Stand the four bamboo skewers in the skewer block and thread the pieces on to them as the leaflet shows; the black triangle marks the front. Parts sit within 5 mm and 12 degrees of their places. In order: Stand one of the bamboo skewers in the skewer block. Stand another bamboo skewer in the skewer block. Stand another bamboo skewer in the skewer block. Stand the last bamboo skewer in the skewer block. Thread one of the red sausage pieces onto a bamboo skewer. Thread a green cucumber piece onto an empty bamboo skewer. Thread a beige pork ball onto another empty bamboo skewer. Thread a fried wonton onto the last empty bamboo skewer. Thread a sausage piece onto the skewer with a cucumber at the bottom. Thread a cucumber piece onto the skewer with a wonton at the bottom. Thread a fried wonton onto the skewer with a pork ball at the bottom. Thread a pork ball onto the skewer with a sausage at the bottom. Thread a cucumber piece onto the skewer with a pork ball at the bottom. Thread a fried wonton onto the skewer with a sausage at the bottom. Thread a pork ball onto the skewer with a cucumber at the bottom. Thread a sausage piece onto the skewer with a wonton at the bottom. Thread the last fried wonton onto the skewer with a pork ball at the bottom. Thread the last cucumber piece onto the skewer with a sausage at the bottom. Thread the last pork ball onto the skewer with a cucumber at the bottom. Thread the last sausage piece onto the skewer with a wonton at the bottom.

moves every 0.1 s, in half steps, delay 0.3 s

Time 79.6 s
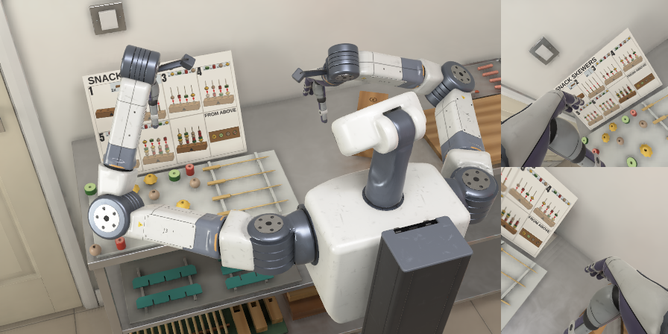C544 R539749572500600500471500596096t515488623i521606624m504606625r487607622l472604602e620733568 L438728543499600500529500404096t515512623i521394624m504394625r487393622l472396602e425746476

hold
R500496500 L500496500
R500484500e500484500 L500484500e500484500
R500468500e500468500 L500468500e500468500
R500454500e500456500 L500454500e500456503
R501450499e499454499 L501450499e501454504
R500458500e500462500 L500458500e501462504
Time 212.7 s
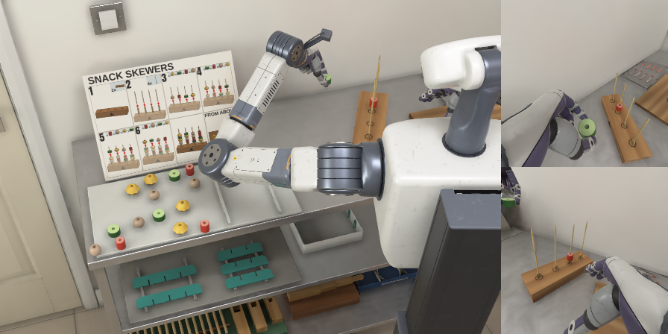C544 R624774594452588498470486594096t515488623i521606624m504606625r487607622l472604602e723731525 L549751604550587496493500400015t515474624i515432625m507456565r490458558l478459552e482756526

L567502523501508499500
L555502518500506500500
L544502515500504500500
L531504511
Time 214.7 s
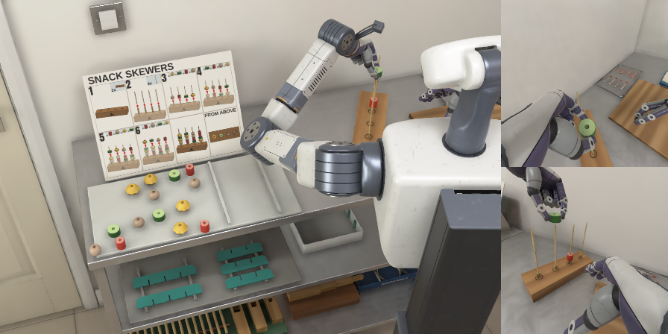C544 R624774594452588498470486594096t515488623i521606624m504606625r487607622l472604602e723731525 L584752613549587490479500402015t515474624i515432625m507456565r490458558l478459552e505757545

L499516499
L499514499
L500512500
L500512500
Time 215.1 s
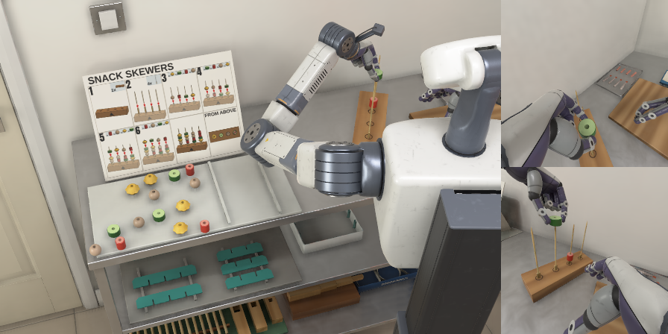C544 R624774594452588498470486594096t515488623i521606624m504606625r487607622l472604602e723731525 L584754613549587490479500402015t515474624i515432625m507456565r490458558l478459552e505758544

L500514500
L500512500
L501510499
Lt500492498i500506499
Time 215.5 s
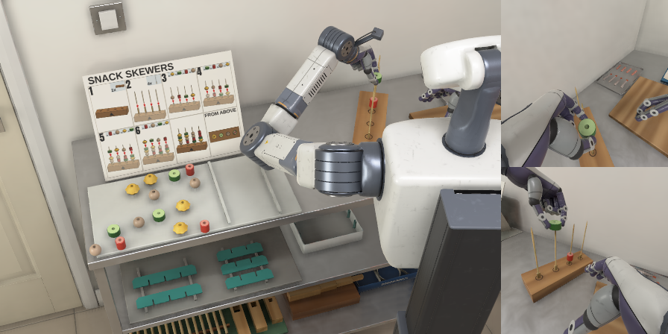C544 R624774594452588498470486594096t515488623i521606624m504606625r487607622l472604602e723731525 L584757613549587490479500402015t515474624i515432625m507456565r490458558l478459552e505759543

L500502500
hold
hold
L500508500
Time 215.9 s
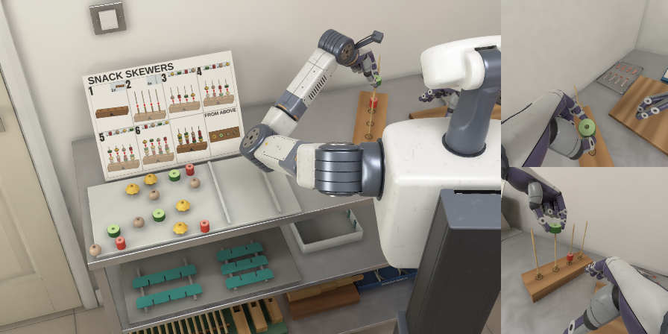C544 R624774594452588498470486594096t515488623i521606624m504606625r487607622l472604602e723731525 L584759613549587490479500402015t515474624i515432625m507456565r490458558l478459552e505761542

L501516501
L500524500
L500532500
L500540500
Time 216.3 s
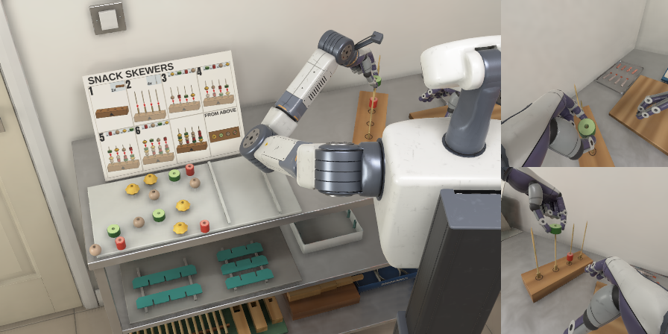C544 R624774594452588498470486594096t515488623i521606624m504606625r487607622l472604602e723731525 L584760613549587490479500402015t515473624i515431625m507456565r490458558l478459552e505761542

L501546499
L501546499
L500548500
L501546501
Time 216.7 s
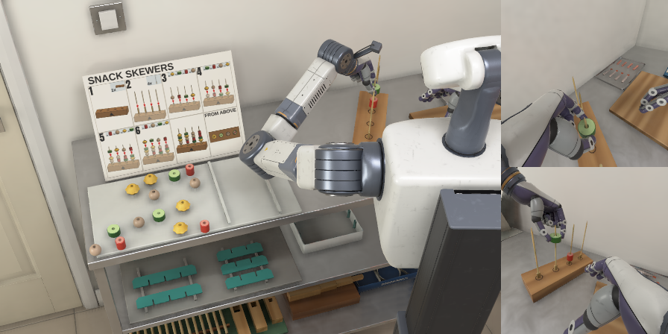C544 R624774594452588498470486594096t515488623i521606624m504606625r487607622l472604602e723731525 L584767613549587490479500402015t515473624i515431625m507456565r490458558l478459552e505764540

L503546500
L503546497
L500544497
L501542499
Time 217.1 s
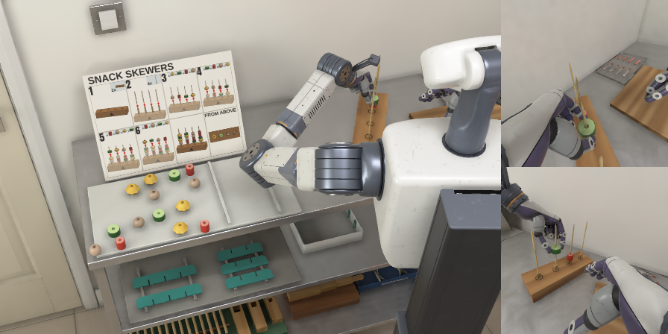C544 R624774594452588498470486594096t515488623i521606624m504606625r487607622l472604602e723731525 L585778613549587490479500402015t515473624i515431625m507456565r490458558l478459552e505768536

L501538501
L501530501
L500520500
L500508500
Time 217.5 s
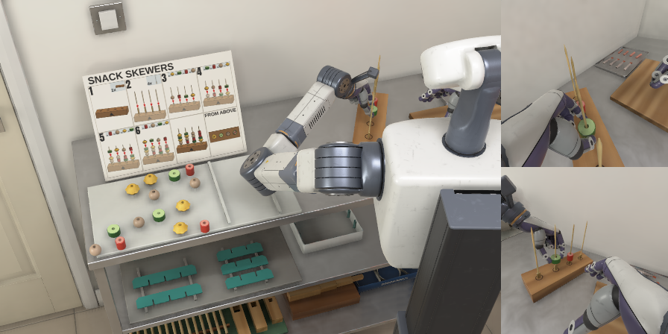C544 R624774594452588498470486594096t515488623i521606624m504606625r487607622l472604602e723731525 L585787613549587490479500402015t515473624i515431625m507456565r490458558l478459552e505772533

hold
hold
Lt500497499i501504499
Lt500499500i500501500
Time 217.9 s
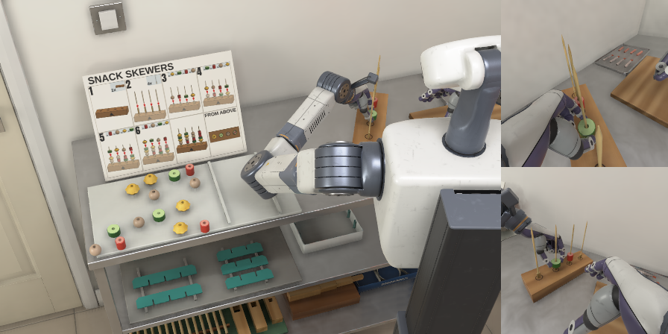C544 R624774594452588498470486594096t515488623i521606624m504606625r487607622l472604602e723731525 L585791613549587490479500402015t515473624i515431625m507456565r490458558l478459552e505773532

Lt500502500i500498500
L500500500t500504500i500495500
Lt500506500i500494500m500501502r500500502l500500502
Lt500506500i500496500m500501505r500501504
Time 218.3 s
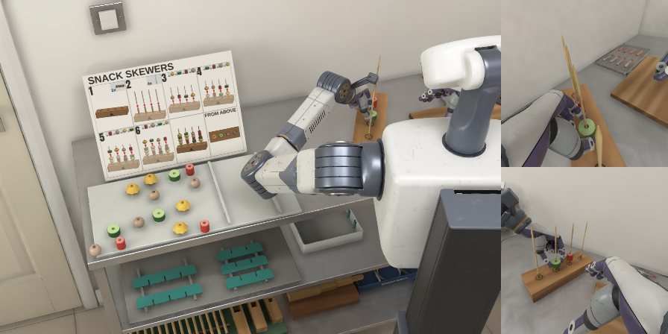C544 R624774594452588498470486594096t515488623i521606624m504606625r487607622l472604602e723731525 L585791613549587490479500402017t515475624i515431625m507456565r490458558l478459552e505773532

Lm500501507l500502505
Lm500500506
L496500501m499500504r500500502l500500503
L490500504m499500503r500500502l501500502
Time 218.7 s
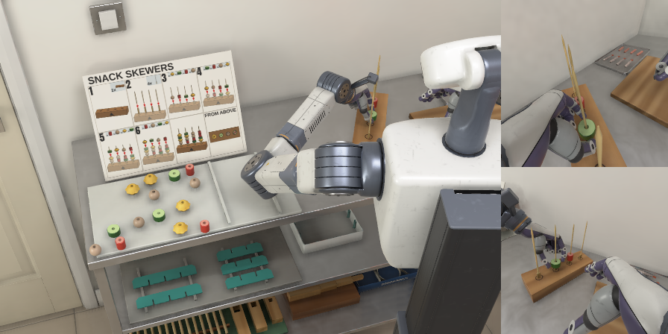C544 R624774594452588498470486594096t515488623i521606624m504606625r487607622l472604602e723731525 L585791613549587490479500402024t515480624i515425625m507457568r490459560l478459554e505773532

L480498506
L472496506r500500502
L465492508r500500502l500500501
L461490509
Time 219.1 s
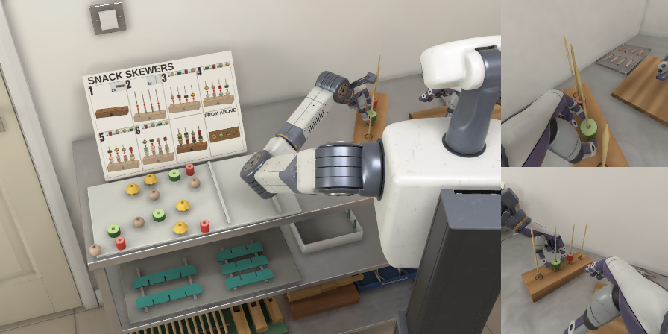C544 R624774594452588498470486594096t515488623i521606624m504606625r487607622l472604602e723731525 L584791613549587490479500402025t515481624i515425625m506457574r490459563l478461558e505773532

L462488508r500500502
L465486508
L470486507
L477488506
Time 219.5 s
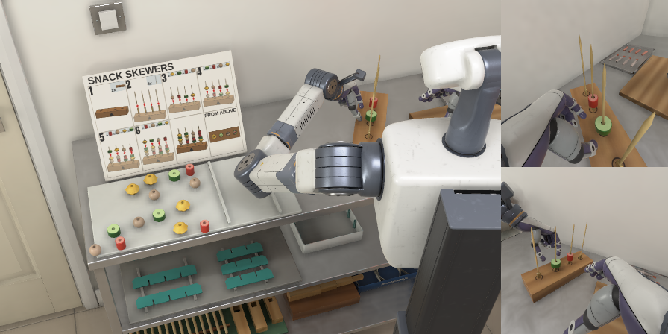C544 R624774594452588498470486594096t515488623i521606624m504606625r487607622l472604602e723731525 L576789615549587490479500402025t515481624i515425625m506457574r490459565l478461559e501772531

L486492503
hold
L500498500
hold
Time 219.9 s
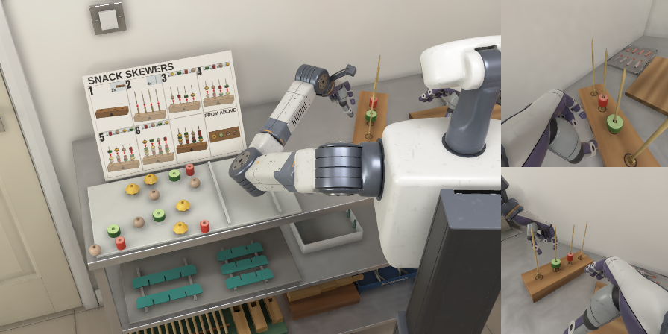C544 R624774594452588498470486594096t515488623i521606624m504606625r487607622l472604602e723731525 L570786616549587490479500402025t515481624i515425625m506457574r490459566l478461559e498769530

hold
L494498497t500497500i500503500r500500499
L486494495500498500500t501493499i501507499m500500497r500500497l501500498
L476490490t500497500i500503500m500499500r500501500l501500500
L467486488500496500500t500502500i500498500
L456484482500494500500
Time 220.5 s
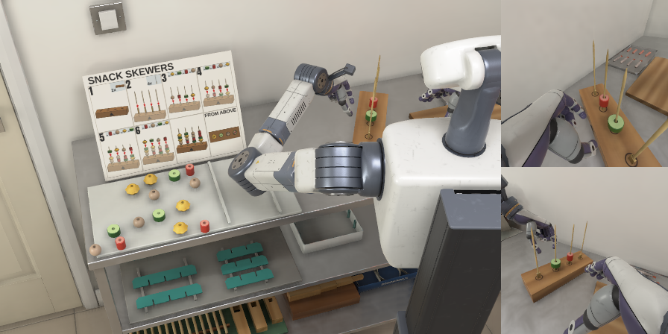C544 R624774594452588498470486594096t515488623i521606624m504606625r487607622l472604602e723731525 L569786616549587490479500402025t515481624i515425625m506457574r490459566l478461559e497769530

L447482479500492500500i500498500m500500501l500500501
L437480475499490501500
L429478470499488501500
L425480466500486500500
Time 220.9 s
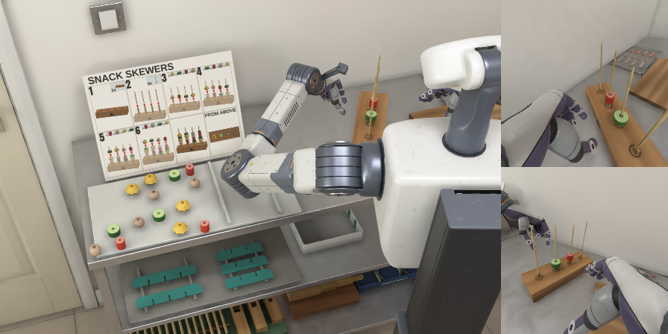C544 R624774594452588498470486594096t515488623i521606624m504606625r487607622l472604602e723731525 L562783613549587492482501402024t515480624i515426625m506456574r490460566l479461559e492768526

L422482463499482499500
L419482463499478499500
L417480461500476500500e441456429
L417482459500474500500
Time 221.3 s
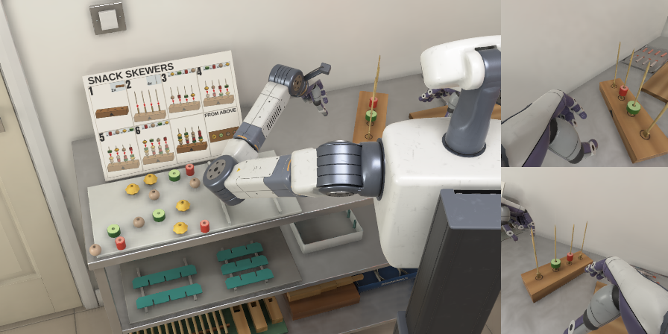C544 R624774594452588498470486594096t515488623i521606624m504606625r487607622l472604602e723731525 L547778607549587496491500400025t515481624i515426625m506456574r490460566l479461560e481764517

L419484457500472500500
R500500500 L422490457500474500500
L423492459500476500500e459428424
L432494461499478499500e477458432
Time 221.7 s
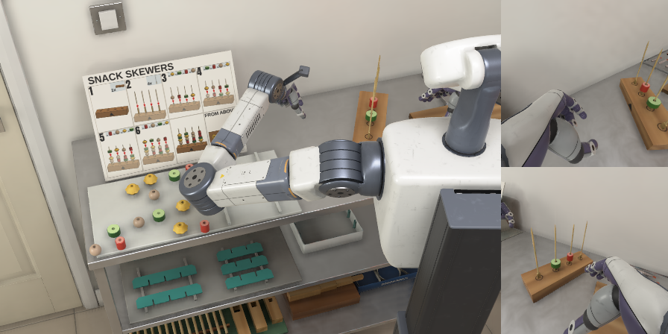C544 R624774594452588498470486594096t515488623i521606624m504606625r487607622l472604602e723731525 L529774599549587505510500400025t515481624i515426625m506456574r490460566l479461560e469755501

L440494461499480499500e501518439
L437500458499482501500e519560438
L429504456499482501500
L422504449499480501500
